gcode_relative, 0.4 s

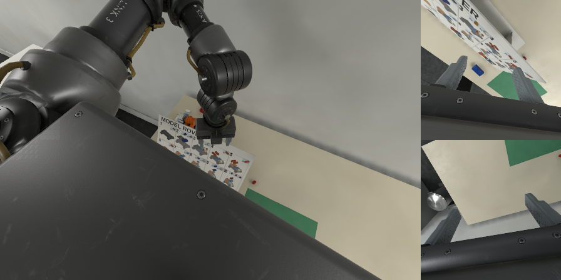R 357 -478 549, 0 0 -100, 0 100 0, 110. L 335 161 318, 1 1 -100, 59 -81 0, 77. Base. Head 32 62. Camera 105 34 830, 40 25 -88, 53 -85 0

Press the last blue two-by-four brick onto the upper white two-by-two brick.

T1 G91 G1 X0.0 Y-0.3 Z-0.1
T2 G91 G1 X-53.4 Y-37.3 Z-85.3 A0.3 B0.0 C-11.9 S77.3
